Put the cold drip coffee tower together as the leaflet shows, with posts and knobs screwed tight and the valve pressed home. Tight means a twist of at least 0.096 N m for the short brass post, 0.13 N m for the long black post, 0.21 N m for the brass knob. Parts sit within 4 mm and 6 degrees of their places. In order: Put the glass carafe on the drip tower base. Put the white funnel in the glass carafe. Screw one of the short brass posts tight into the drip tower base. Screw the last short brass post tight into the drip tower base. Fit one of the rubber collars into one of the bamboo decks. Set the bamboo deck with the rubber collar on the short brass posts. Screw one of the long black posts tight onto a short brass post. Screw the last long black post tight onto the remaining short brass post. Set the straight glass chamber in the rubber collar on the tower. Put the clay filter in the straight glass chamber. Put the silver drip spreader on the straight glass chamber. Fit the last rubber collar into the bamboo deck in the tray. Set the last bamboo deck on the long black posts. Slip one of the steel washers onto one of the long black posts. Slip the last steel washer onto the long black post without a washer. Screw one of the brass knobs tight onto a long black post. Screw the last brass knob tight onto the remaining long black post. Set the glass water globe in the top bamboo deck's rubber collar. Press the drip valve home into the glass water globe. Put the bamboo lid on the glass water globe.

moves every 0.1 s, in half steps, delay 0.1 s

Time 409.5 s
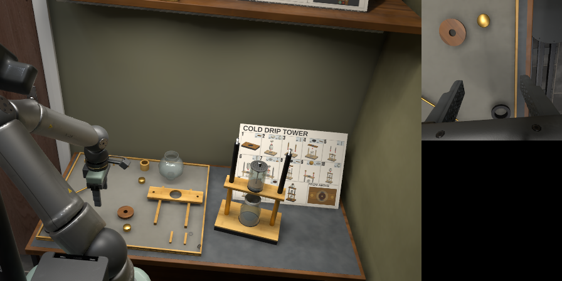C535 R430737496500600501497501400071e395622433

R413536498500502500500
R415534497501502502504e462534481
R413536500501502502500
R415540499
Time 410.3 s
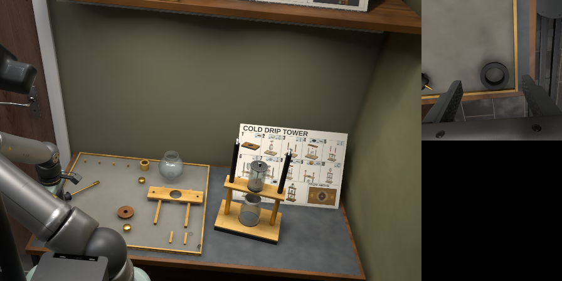C535 R393754495500600500494500400075e378638426

R485536500
R496524499
R500512500
hold
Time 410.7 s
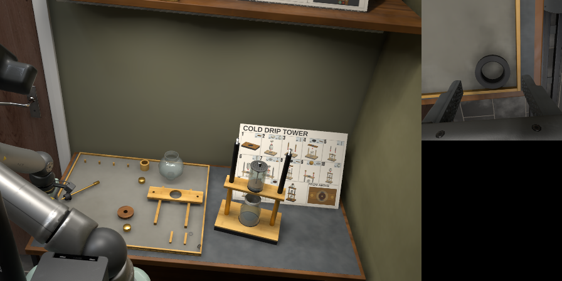C535 R389763495500600500494500400075e375644428

hold
hold
R500506500500500500503
R500514500500500500494
R500522500
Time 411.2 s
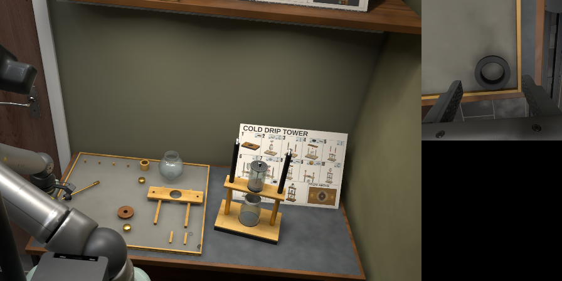C535 R389764495500600500494500400076e375645429

R500528500
R499532498e492522508
R499530498
R500524500
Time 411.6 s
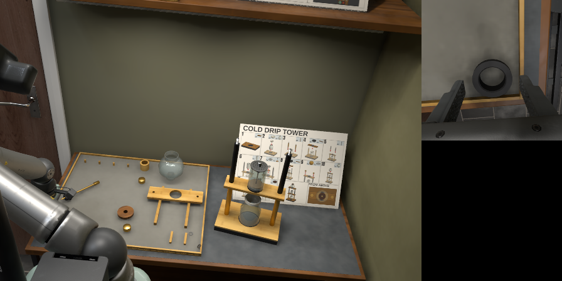C535 R389770495500600500494500400069e373648431

R501516502
R500508500
hold
hold
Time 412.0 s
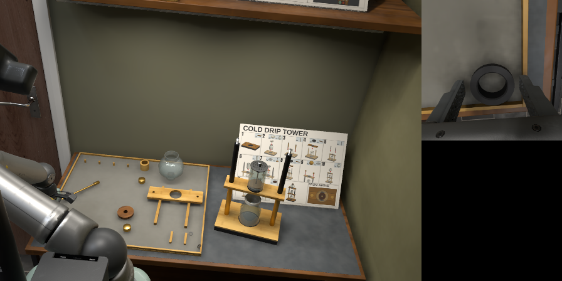C535 R389774495500600500494500400069e373651432

hold
R500500500500500500460
R500500500500500500460
R500500500500500500460
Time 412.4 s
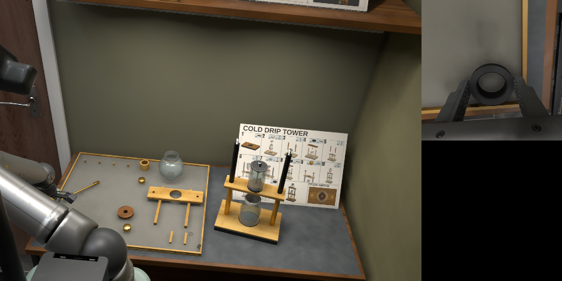C535 R389773494500600500494500400055e373651432

R502500499500500500490
R502500499500500500490
R500500500500500500490
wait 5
R500490500
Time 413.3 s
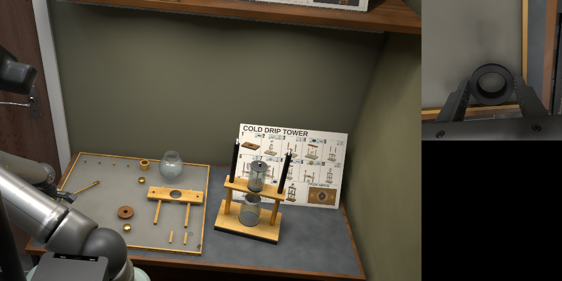C535 R389774494500600500494500400055e373651432

R502476499
R504462501
R509456504e509474487
R530462513
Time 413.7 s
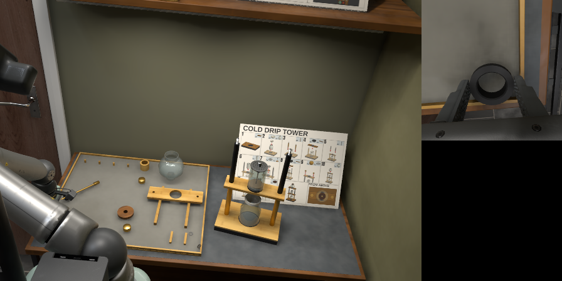C535 R390769495500600500494500400055e374647431

R551474522
R570484531e521488540
R577488536
R580490537
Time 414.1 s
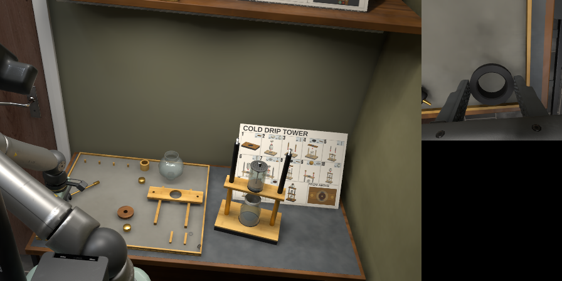C535 R400762499500600500494500400055e378643435

R582490537e528498553
R581490535
R581490535
R579490535e534502553
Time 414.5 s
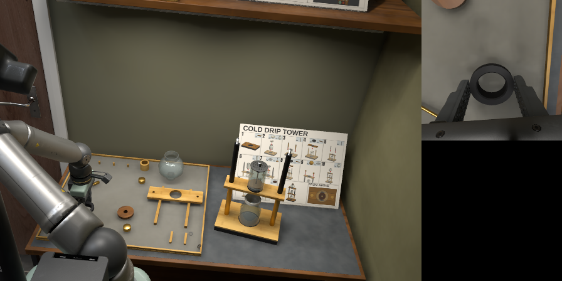C535 R418760507500600500495500400055e384642447

R579494535
R577498536
R580502537e537514554
R580502537
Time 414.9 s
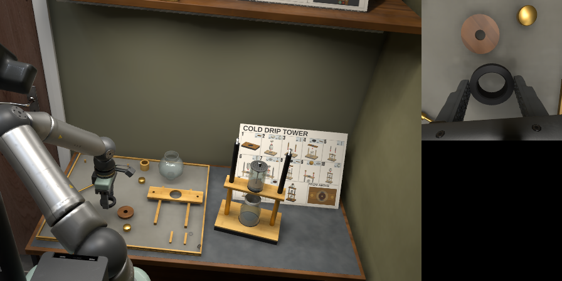C535 R435759515500600500494500400055e393643459

R580504537
R580504537e546520550
R578504538
R578504538
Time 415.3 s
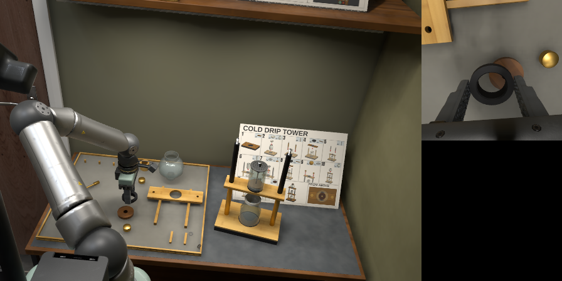C535 R453760523500600500495500400055e402647471

R580502539e552522549
R582502539
R580504537
R579504535e557528537
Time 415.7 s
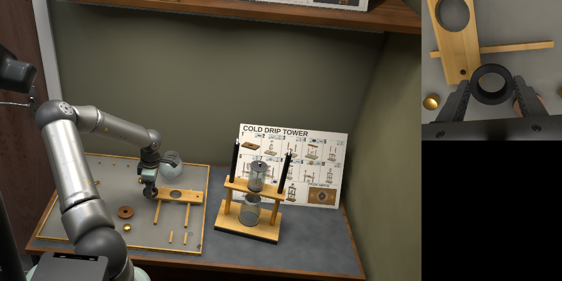C535 R471760532500600500495500400055e414652481

R575504534
R563512527
R549518520
R530520513
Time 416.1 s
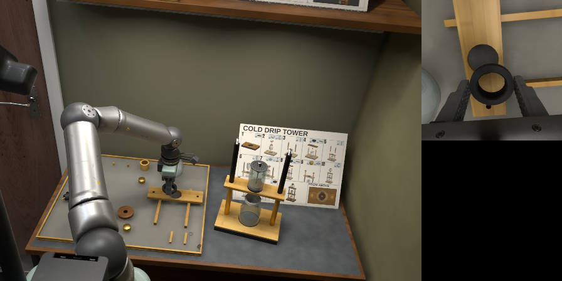C535 R487762539500600500494500400055e426658489

R516518506
hold
hold
R500500500
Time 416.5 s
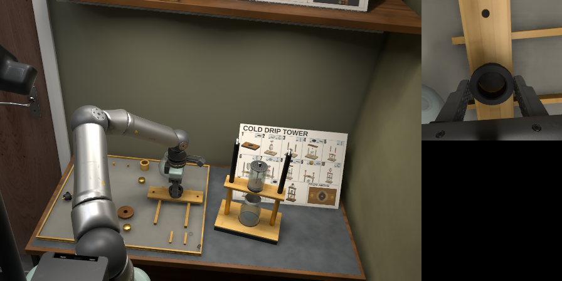C535 R492765541500600500494500400055e431661491

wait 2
R498502501
R498504501
R498508501
R500508500
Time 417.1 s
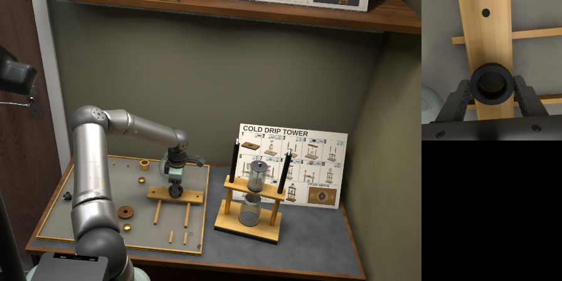C535 R491766541500600500494500400055e431661491

R500508500
R500508500
R500508500
R500506500
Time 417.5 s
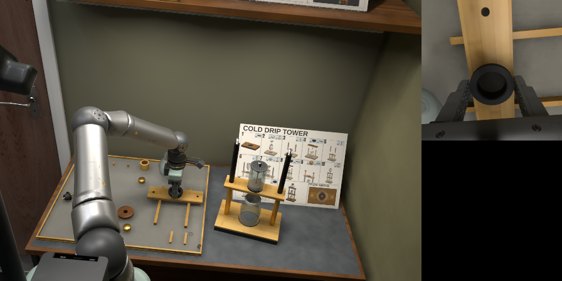C535 R491768541500600500494500400055e431662492

hold
hold
hold
R500500500
R500502500e496506501
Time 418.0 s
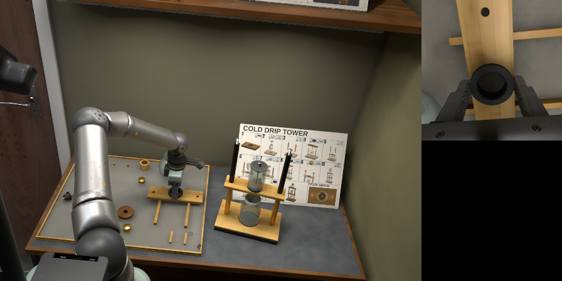C535 R491769541500600500494500400055e431662492

R500506500
R500508500
R500506500
R500504500
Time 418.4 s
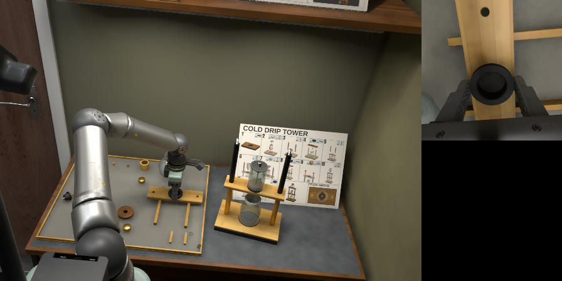C535 R491770541500600500494500400055e431664492

hold
hold
R500502500500500500519
R500500500
hold
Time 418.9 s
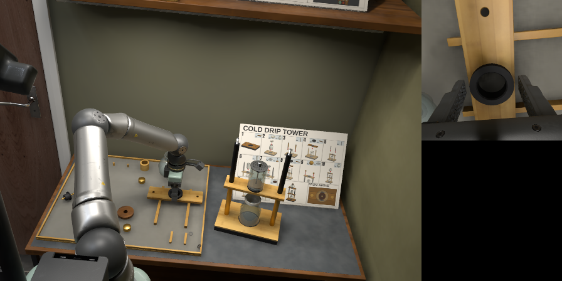C535 R491770541500600500494500400074e431664492

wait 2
R500502500
R500506500
R500512500
R500514500
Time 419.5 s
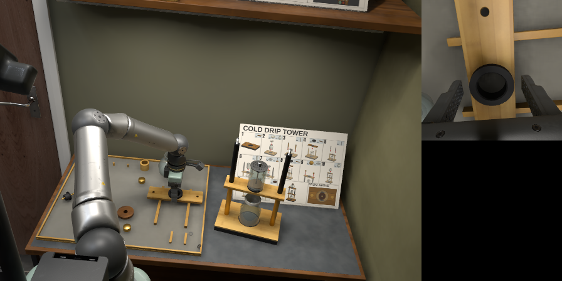C535 R491770541500600500494500400074e431664492

R500512500
R500508500
R500504500
hold
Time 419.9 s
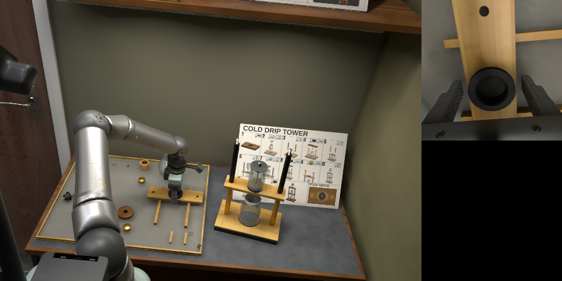C535 R491773541500600500494500400074e431666493

hold
R500500500500500500460
R500500500500500500460
R500500500500500500460
R500500500500500500490
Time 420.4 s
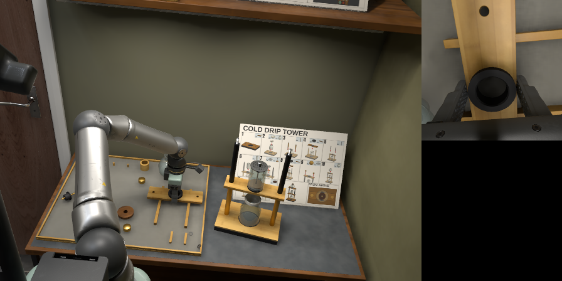C535 R491773541500600500494500400059e431666493

R500500500500500500490
R500500500500500500490
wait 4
R500490500
R499480498
R499464496
R498452492e489472488
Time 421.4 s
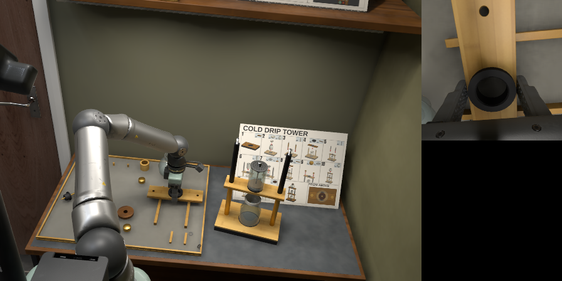C535 R491772541500600500494500400059e431664492

R495436489
R494424483
R494414479e482444472
R492412477
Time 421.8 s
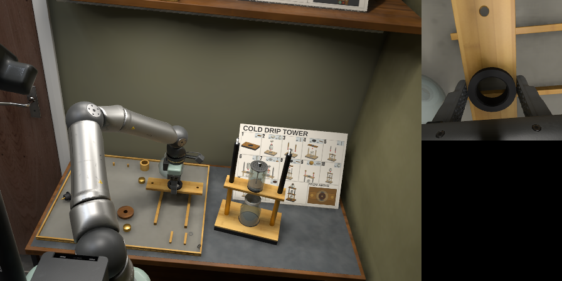C535 R490757538500600501494501400059e428655488

R494410477
R498410478e487448466
R501410481498504501500
R502410483498506501500
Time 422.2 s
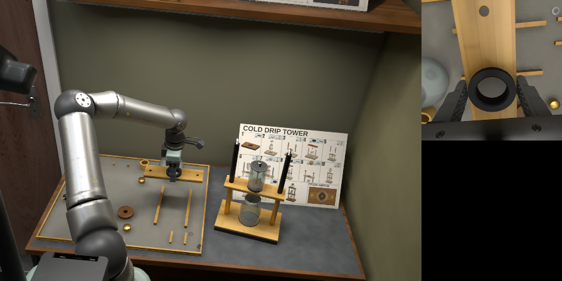C535 R489740534500600501494501400059e424642481

R506408484500508500500e496460468
R507408486500508500500
R507410488500508500500
R509408487500508500500e504466474
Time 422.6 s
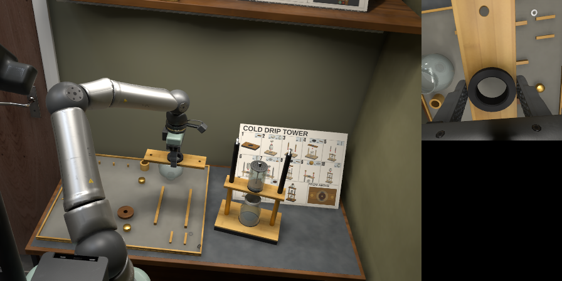C535 R490717529500600500489500401059e423633473

R507408486500508500500
R507408486500508500500
R509408485498508501500
R511410485498508501500e509476479
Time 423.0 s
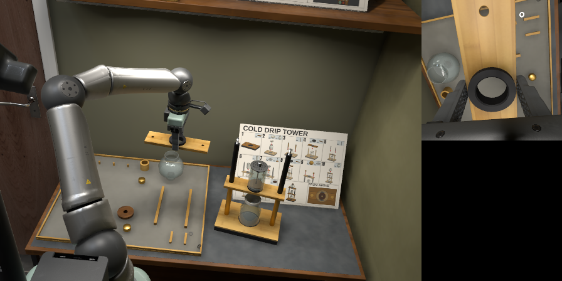C535 R492700527500600501484501401059e424625467

R519424487500508500500
R534440487500506500500
R561464488
R582486489e554504523
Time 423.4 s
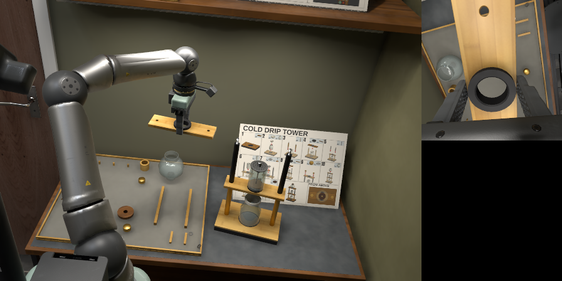C535 R496680523500600500477500403059e428620463

R591498491
R590502489
R592500487
R592500487e567514526
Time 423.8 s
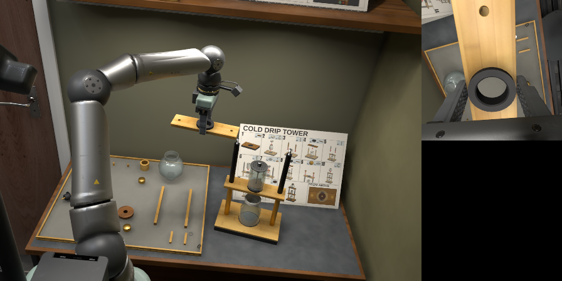C535 R515678521500600500477500403059e441621469

R592500488
R592500488
R594500488
R592500488e578526515
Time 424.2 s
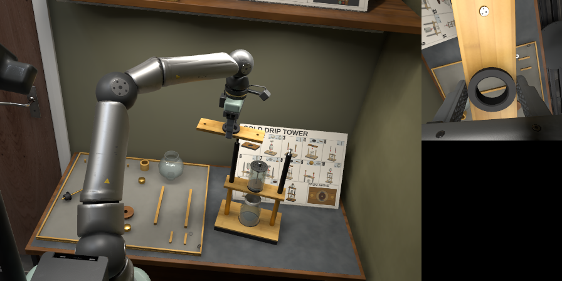C535 R536678518500600500477500403059e457624473

R586502490
R576506491
R556512494
R534520497
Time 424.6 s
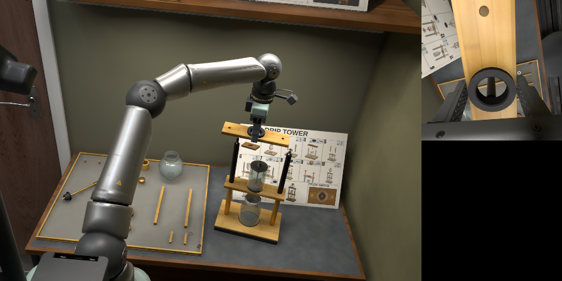C535 R555679515500600500477500403059e474630476

R518520499
R510514499
hold
R502502499
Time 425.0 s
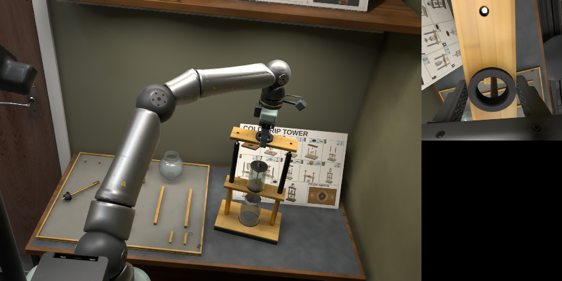C535 R560683515500600500477500403059e478632476

hold
hold
R501502502500502500500
R499504502
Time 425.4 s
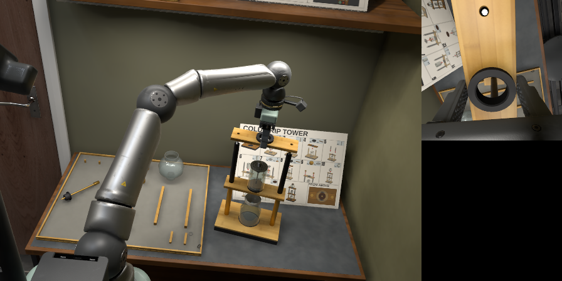C535 R561683515500600500477500403059e479633476

R498508501
R500510500
R500510500
R500510500
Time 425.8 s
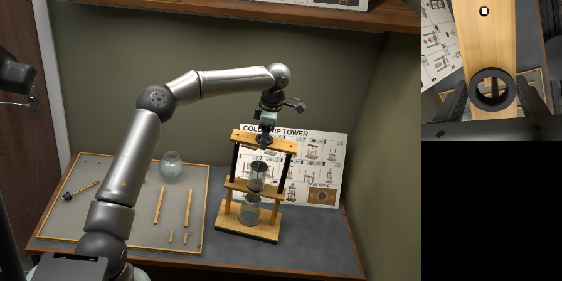C535 R560685515500600500476500403059e478633477

R500508500
R500506500
hold
hold
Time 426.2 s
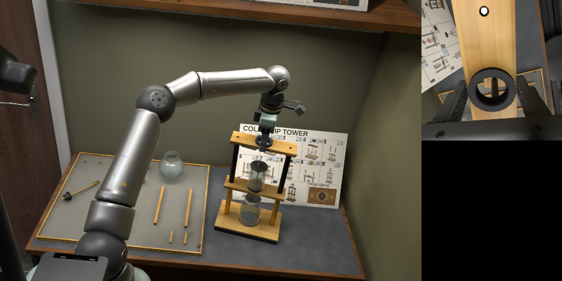C535 R560687515500600500476500403059e478633477

hold
R500502500
R500504500
R500508500
R500510500
R500510500
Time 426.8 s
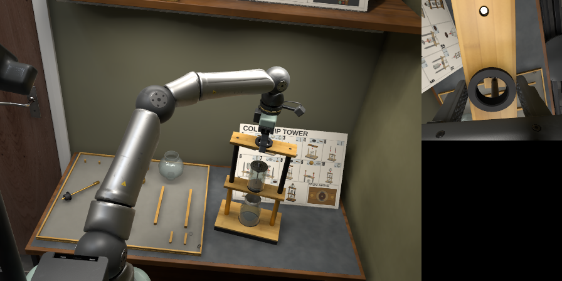C535 R560688515500600500476500403059e478634478

R500508500e498506507
R500506500
R500506500
hold
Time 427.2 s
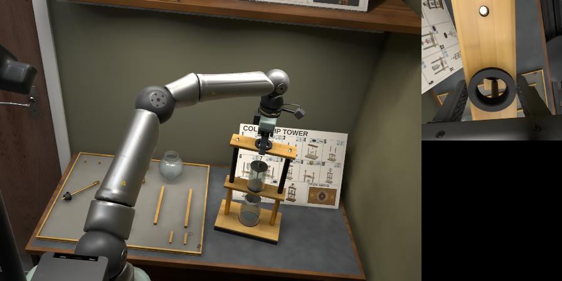C535 R561690515500600500476500403059e477635479

hold
hold
R500502500
hold
R500502500
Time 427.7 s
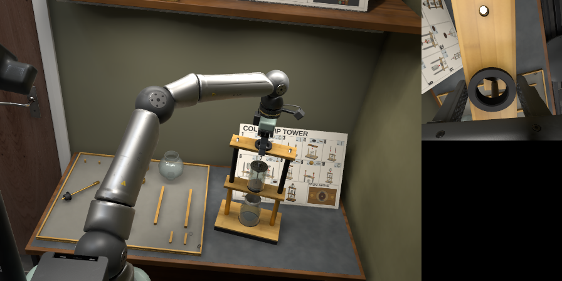C535 R561691515500600500476500403059e477635479

hold
hold
R500502500
R500504500
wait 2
R500502500501500502519
hold
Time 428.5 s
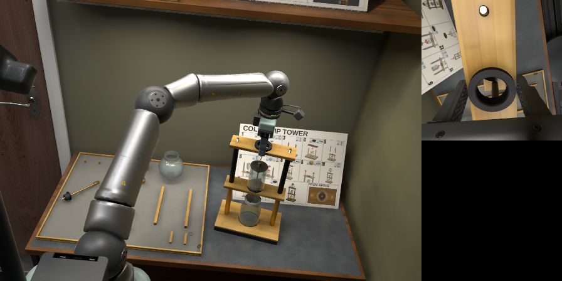C535 R561691515500600500476500403059e477635479

R500500500500500500500
hold
hold
hold
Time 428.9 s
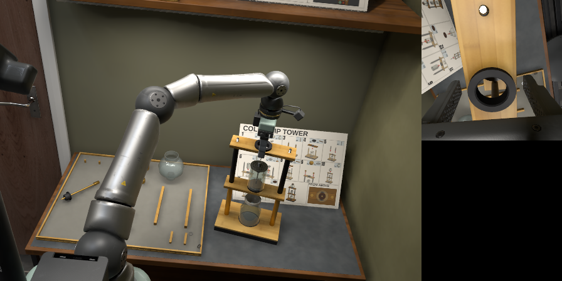C535 R560691515500600500476500403078e477635479

R500488500
R498474501
R499460498
R497454497500500500497
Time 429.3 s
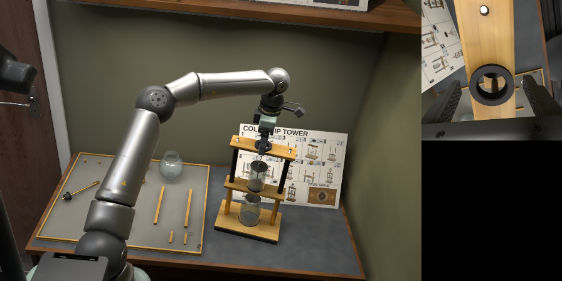C535 R560687515500600500476500403078e478634478

R480462487500500500507
R459476476500500500496
R437486463e428462486
R426494455500500500496
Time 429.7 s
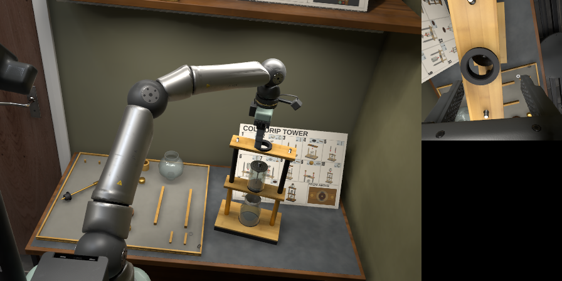C535 R554680511500600501476501403071e473628475

R421498452
R421502450498500501497
R424510456498496501500e424468464
R427520465498492501500
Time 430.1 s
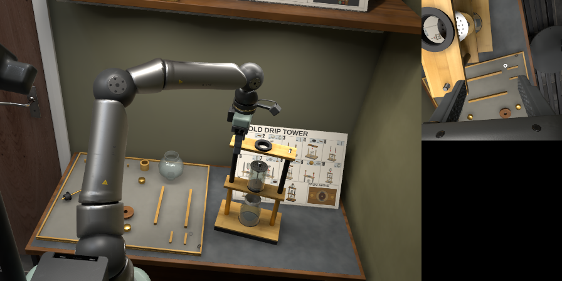C535 R537680501500600501477501403065e455619468

R428538479498486501500
R431552489500480500500
R430556493500478500500e451492478
R430556493498478501500
